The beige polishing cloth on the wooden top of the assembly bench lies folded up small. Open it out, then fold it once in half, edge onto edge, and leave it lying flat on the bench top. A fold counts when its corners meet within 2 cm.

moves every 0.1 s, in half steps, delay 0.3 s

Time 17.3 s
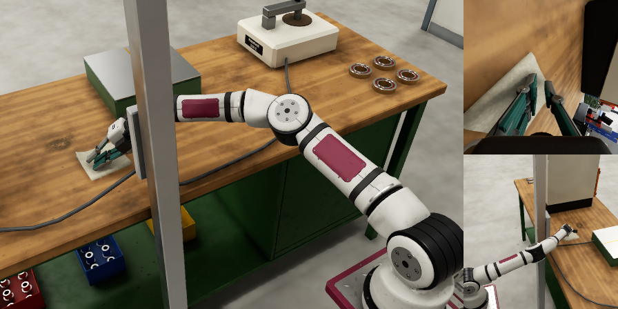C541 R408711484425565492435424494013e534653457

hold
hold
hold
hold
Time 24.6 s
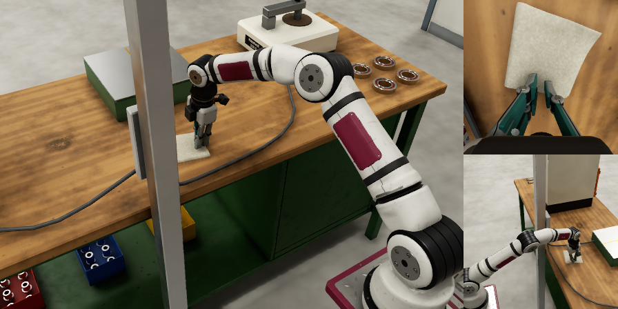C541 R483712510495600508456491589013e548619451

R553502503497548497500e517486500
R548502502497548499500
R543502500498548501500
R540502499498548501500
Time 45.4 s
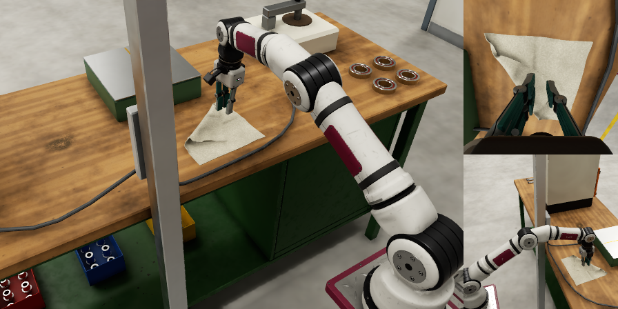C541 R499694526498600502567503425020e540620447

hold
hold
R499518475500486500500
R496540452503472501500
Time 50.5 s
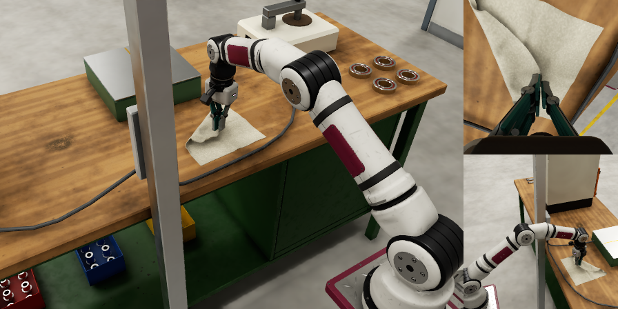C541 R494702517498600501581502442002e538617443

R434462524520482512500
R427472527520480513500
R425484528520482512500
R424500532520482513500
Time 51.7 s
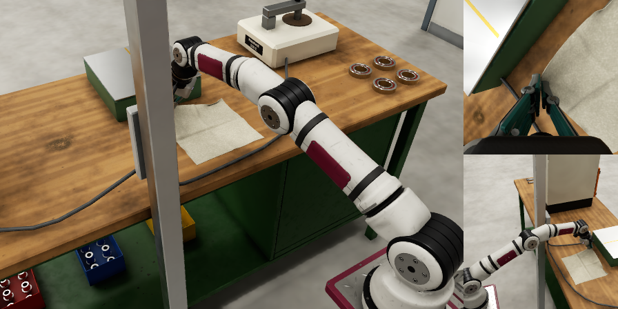C541 R452703533469590532591537483001e527640447

hold
hold
hold
hold
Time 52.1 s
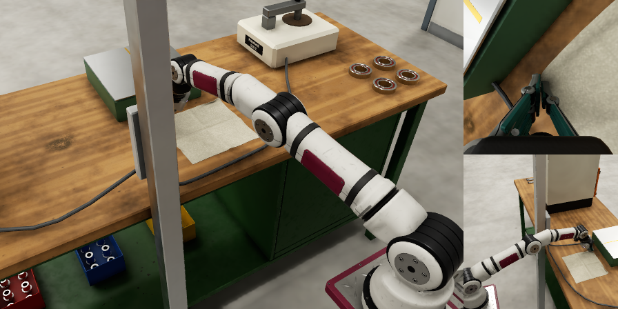C541 R450711534468589532591539484001e526645448

hold
hold
R502496499500500500519
R504494499
hold
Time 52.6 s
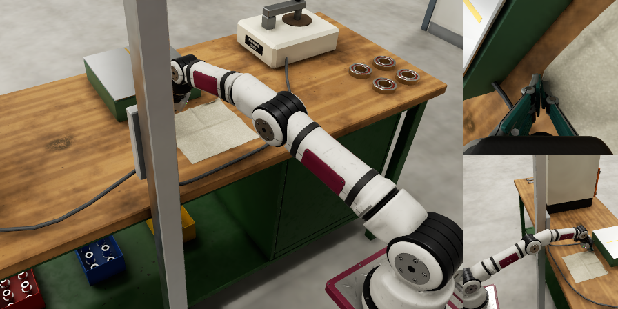C541 R450710534468589532591539484001e526645448

R503492497
R503492497
R503490497
R507484495
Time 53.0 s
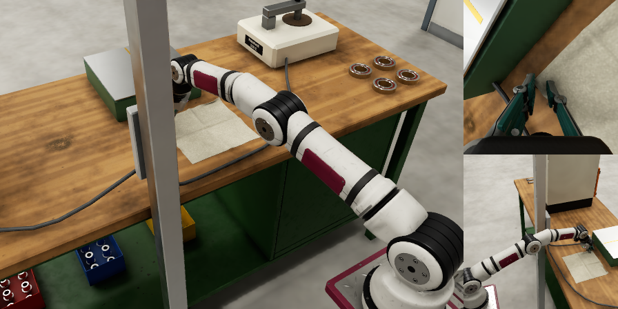C541 R450710534468589532591539484020e526644448

R514456486498502501500
R526432473496506500500
R543446451487520494500
R556478430479536491500
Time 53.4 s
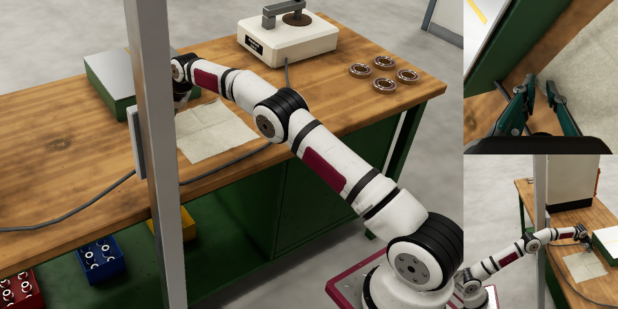C541 R451706533468589532591539483020e527639446

R561496425477542490500
R564498423474542489500
R565500420474540489500
R562500422474540489500
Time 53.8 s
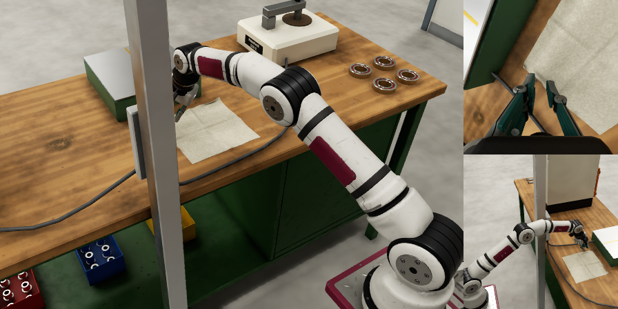C541 R462699520479594527586531459020e529621436

R562498424474542489500
R560500429477538490500
R550510437479532491500e511476485
R539522452484526493500
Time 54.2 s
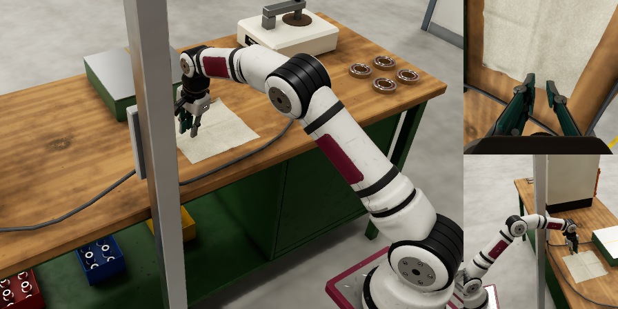C541 R477699501493599511567513427020e530610428

R522534474490514495500
R507536491
R504524499
hold
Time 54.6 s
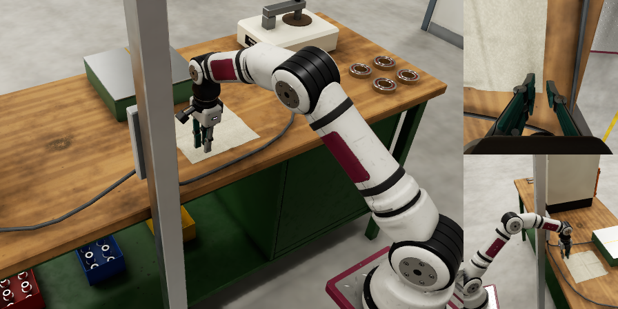C541 R484704493498600503556504417020e532607425

R502496499
hold
hold
R501498502
R497500503
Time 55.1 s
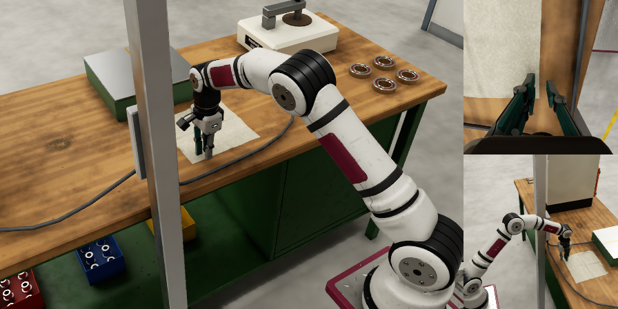C541 R484708493499600502556503417020e531608426

R497502503
R500504504501502502500
R500504504
R498504505
R498504505
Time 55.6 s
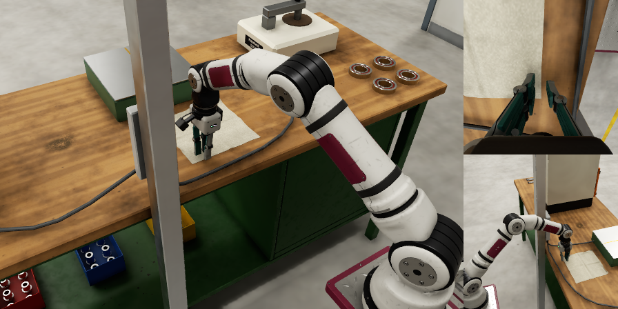C541 R483709494498600502556503417020e530610427

R500502504
R499502503
R500506500
R502508499
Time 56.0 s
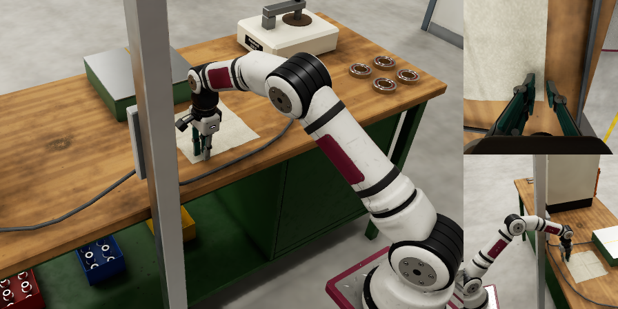C541 R482711495498600502555503417020e529611428

R504508499
R502496499
hold
hold
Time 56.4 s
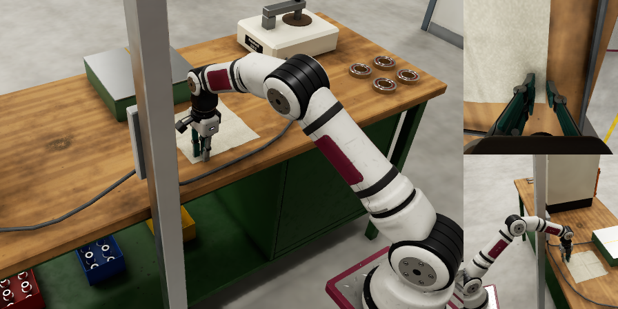C541 R482712495498600503555504417020e529612428

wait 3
R504498499
R504500499
hold
hold
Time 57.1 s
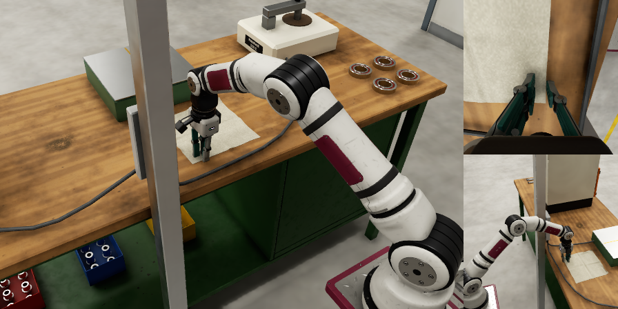C541 R482712495498600503555504417020e529612428

R502500499500500500490
R500500500500500500490
R501500502500500500492
R501500502500500500495
R501498502
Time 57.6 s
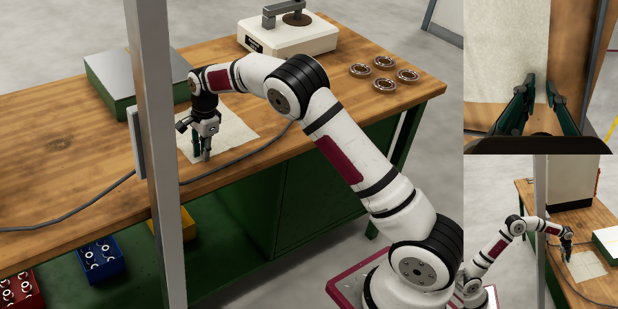C541 R482712495498600503555504417010e529612428

R500494500
R502478488
R502460478
R502450471
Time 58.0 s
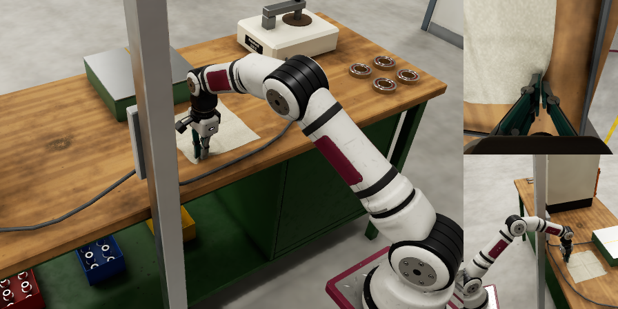C541 R481712496498600503555504417002e529613429

R501454470
R503472480
hold
hold
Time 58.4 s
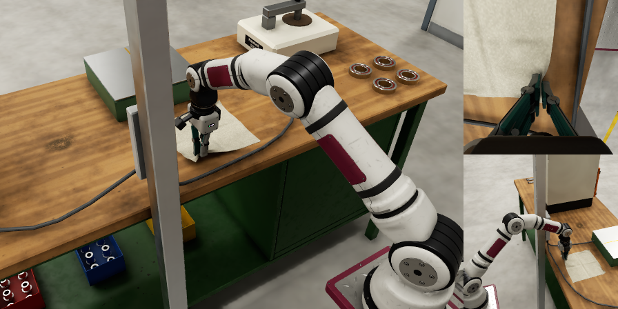C541 R481704490498600503555504417003e531606423

hold
hold
R490468517
R477440535
R469436547
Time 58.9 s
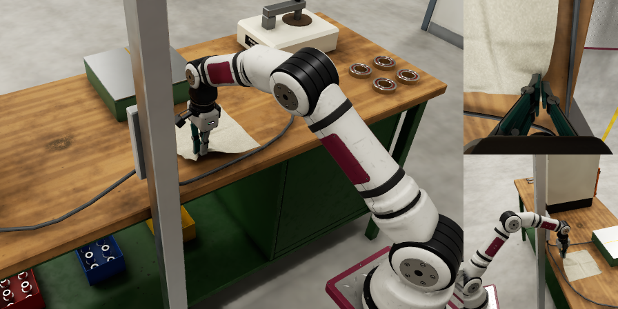C541 R481703490498600503555504417003e531606423

R465448553503500503500
R463460560509500507500
R459470566513500512500
R456488569514500514500
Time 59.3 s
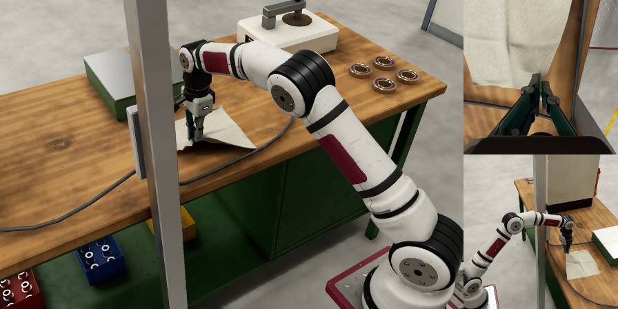C541 R474691499497600504555505417003e529612428

R455502567515500516500
R457516566517500515500
R458528564517500517500
R464544557517500517500
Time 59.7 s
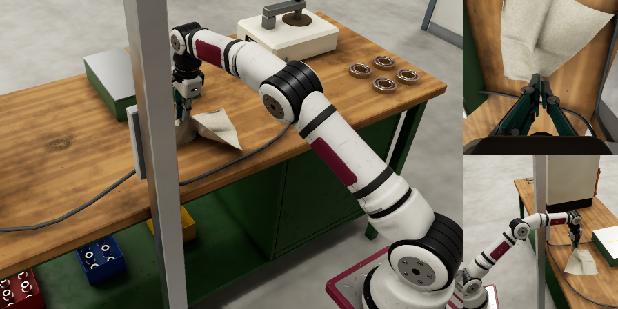C541 R465689513488598513554518418003e527623436

R469548547517500515500
R481530527
R495508510
hold
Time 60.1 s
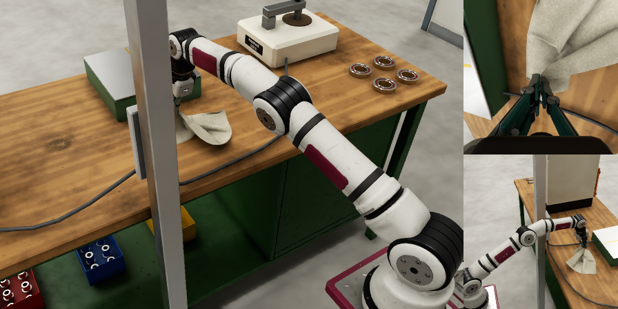C541 R457696525479595524552531420003e525635442

R504498499503500501500
hold
R502494499501500502500
hold
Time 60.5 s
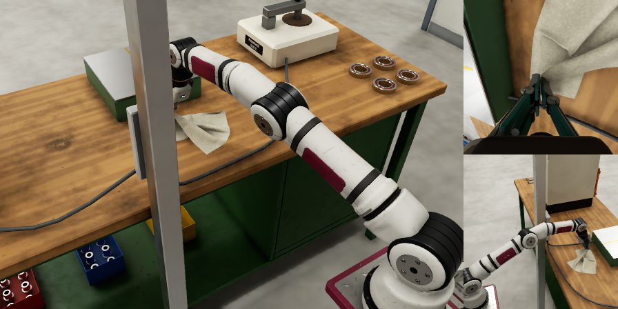C541 R455699527477594527551535422003e525635442

hold
R498510512500508506500
R494522524500516511500
R495530526502516510500
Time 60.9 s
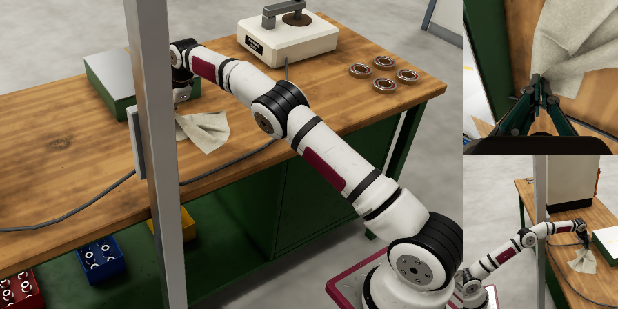C541 R455699527476593527551535422003e525635442

R495530519503510507500
R495530515
R497528510
R500516504
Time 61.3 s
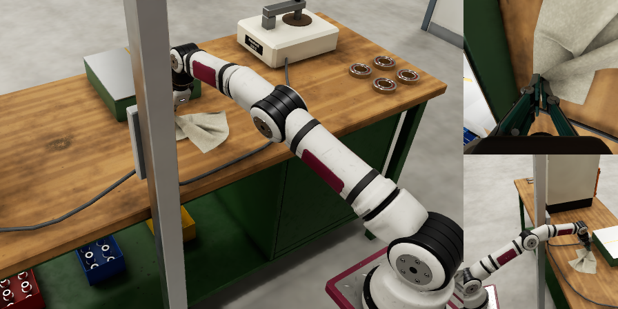C541 R454705531473592530541539417003e525641445

hold
hold
hold
R502494499498500501518
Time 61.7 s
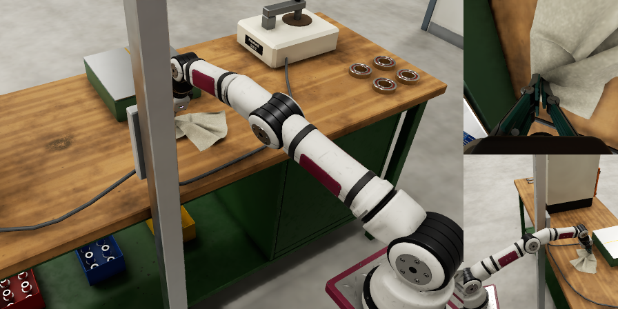C541 R453710533473591530540539417003e524645446

R503492497
hold
R503492497
R504490499
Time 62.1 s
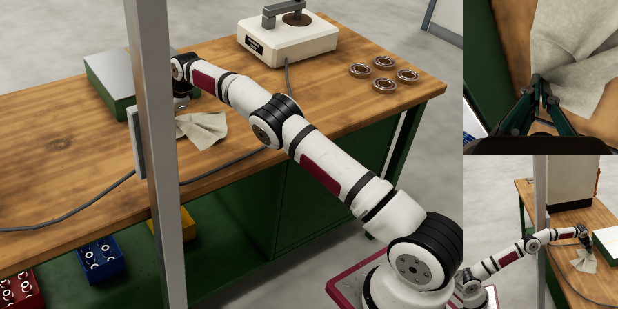C541 R453710533473592530540539417002e525645446

R507482495
R518452480
R531422464497502497500
R544426444483504485500
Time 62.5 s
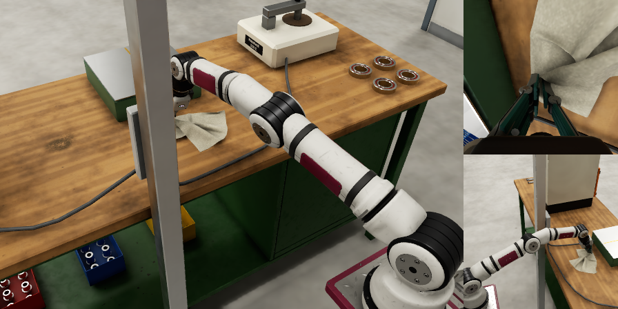C541 R454709533473592530540539417021e525643446

R554450429467506470500
R560464423458506465500
R561472425459506467500
R540482450474504478500
